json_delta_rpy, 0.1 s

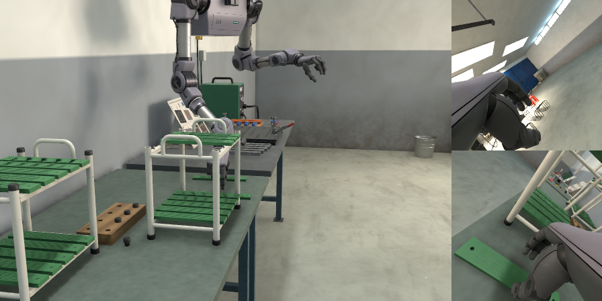R 353 -371 53, 1 -1 -100, 46 -89 1, 50, tips 15 14 124, 23 79 125, 5 79 126, -11 40 66, -27 38 60. L 394 281 431, 62 -11 -78, -74 24 -63, 43, tips 15 -18 124, 23 -76 126, 5 -75 126, -11 -40 66, -27 -38 60. Base. Camera 1444 -1697 556, -62 76 -21, 78 63 0

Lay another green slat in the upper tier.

{"right": {"grip": 0.53}, "left": {"grip": 0.44}}
